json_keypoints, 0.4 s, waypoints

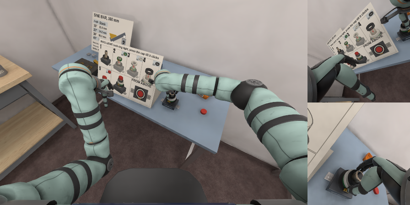R 545 -102 946, 0 -1 -100, 71 -70 0, 49, tips 12 9 104, 18 70 105, 3 71 106. L 432 194 1064, 0 0 -100, -100 0 0, 81, tips 13 10 103, 18 -89 104, 3 -90 105. Base. Head 0 50. Camera 91 1 1463, 61 0 -79, 0 -100 0
{"right": {"points": [545.0, -100.8, 1066.1, 520.1, -77.3, 946.0, 569.4, -125.8, 946.2], "thumb": [12.4, 8.5, 104.4], "index": [17.5, 69.9, 105.4], "middle": [3.0, 70.6, 105.7]}, "left": {"points": [432.6, 194.3, 1183.9, 382.0, 194.2, 1064.0, 482.6, 194.2, 1063.7], "thumb": [12.7, 10.3, 103.3], "index": [17.8, -89.0, 104.3], "middle": [3.4, -89.5, 105.2]}, "base": [0.0, 0.0, 0.000], "head": [-0.002, 0.873]}

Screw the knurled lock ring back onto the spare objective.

{"right": {"points": [544.5, -102.0, 1065.8, 510.0, -98.2, 945.9, 578.6, -105.9, 945.7], "thumb": [12.3, 8.7, 104.4], "index": [17.6, 69.7, 105.4], "middle": [3.0, 70.8, 105.8]}, "left": {"points": [432.2, 193.4, 1184.1, 381.7, 193.4, 1064.2, 482.3, 193.4, 1064.0]}, "base": [0.0, 0.1, 0.000]}
